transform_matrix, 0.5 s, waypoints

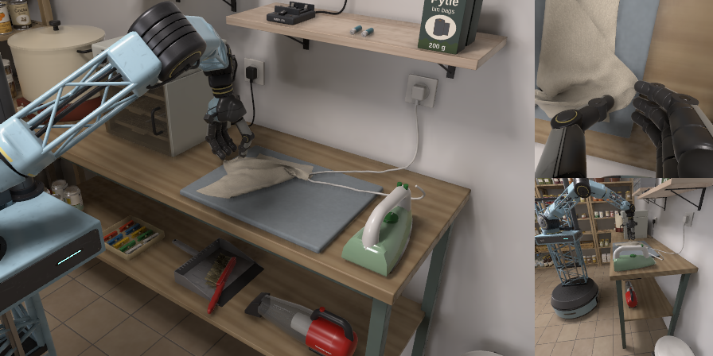R 66 799 924, 15 5 -99, -99 -6 -15, 30, tips 0 -28 176, 30 25 178, 0 25 178, -30 25 178. Camera 965 -274 1631, -51 70 -50, 81 59 0
matrix: 0.070 -0.987 0.146 0.066 -0.997 -0.063 0.052 0.799 -0.042 -0.149 -0.988 0.924; gripper: 0.030; thumb: 0.000 -0.028 0.176; index: 0.030 0.025 0.178; middle: 0.000 0.025 0.178; ring: -0.030 0.025 0.178

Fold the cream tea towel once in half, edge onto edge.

matrix: 0.029 -0.998 0.058 0.148 -0.969 -0.014 0.247 0.802 -0.246 -0.063 -0.967 0.960; ring: -0.030 0.026 0.177
